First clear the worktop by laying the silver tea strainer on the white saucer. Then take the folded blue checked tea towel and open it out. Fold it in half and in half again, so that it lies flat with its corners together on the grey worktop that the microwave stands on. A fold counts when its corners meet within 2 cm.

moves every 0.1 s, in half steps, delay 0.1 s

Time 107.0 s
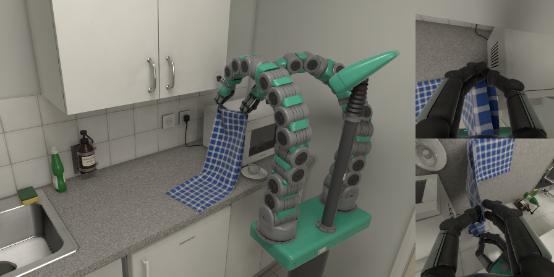C525 R545632602448585504435463434000t500488647i512504648m488504647e643582606 L519632633481582554579480558000t500502645i512497646m488495648e560577538

R482560468499486493500 L467558457489500496500t500493497i500505498m500509496
R478568464496484493500 L462566451488500495500t500491496i500506497m500510495
R474570462498480494500 L461572446486502496500t500490495i500507497m500512495
R473570458499478493500 L461572446485506497500t500488494i500509496m500513494
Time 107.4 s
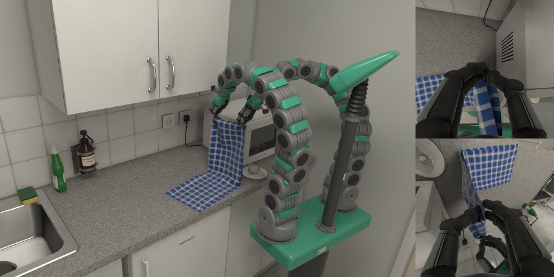C525 R541646594453588497441466427000t500488647i512504648m488504647e635587607 L512646623484587547579483559000t500502645i512497646m488495648e553581534

R470570454503474495500e450534505 L458570446486514501500t500487492i500510495m500514493
R465570454504470499500 L456570446487520503500t500485492i500510495m500515493
R458570449506464501500 L456570446487528503500
R455568449507460502500 L454568447487534506500e431538469
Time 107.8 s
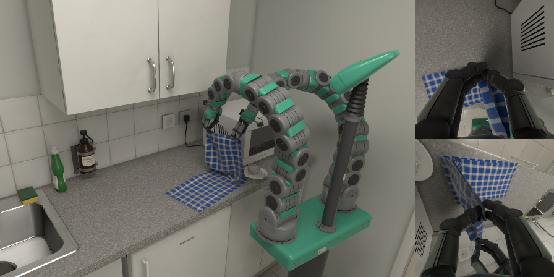C525 R534662584457590490456469416000t500488647i512504648m488504647e623595607 L502662611489591541586488550000t500502644i512498646m488496647e542587529

R455566449508460504500 L454566447488538507500e432540468
R452566448508460504500 L452566448488538507500
R452566448509458505500 L451566447488538507500
R455564449508458506500 L452564448489538509500
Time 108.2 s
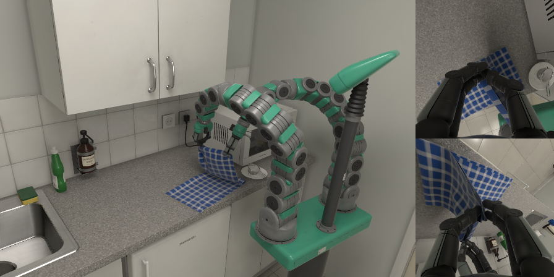C525 R524677572460590482485475405000t500488647i512504648m488504647e609604604 L492676599495594535597496525000t500501644i512498646m488496647e528596522

R457560450509456508500 L454562450492540509500i500510495
R455560452512456511500 L455560452492542509500m500514493
R456558453513456513500 L458558455492542509500
R460556455511454514500 L459554456495542509500i500511495
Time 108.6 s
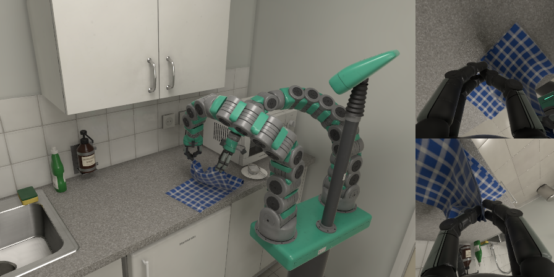C525 R514690561462589477518482403000t500488647i512504648m488504647e597614599 L483690588499595531600503494000t500499644i512497646m488502645e517606516

R462554456513454515500 L459552456496542511500
R462552456513454515500 L459552456496542511500
R460550458513456515500 L462552456495542509500t500506502i500499501m500494502
R461546459511462514500 L464550460496538508500
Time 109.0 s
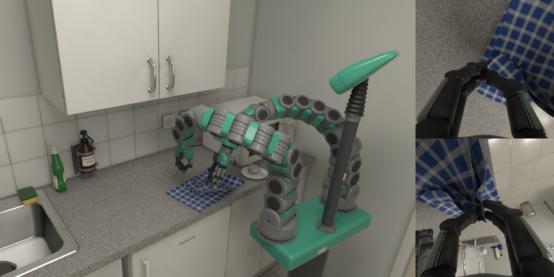C525 R507701552463588472548492412000t500488647i512504648m488504647e589621595 L475700579501596528594509466000t500499644i512497646m488502645e511613512

R464544460512468511500 L465546461496532508500e477524491
R467540463510472510500 L468540464498528507500m500495501e483510496
R473530470508480509500 L476532471498522507500t500504501m500494501e487506497
R480524475506486508500e479508471 L481526477499514506500t500505501e489510493
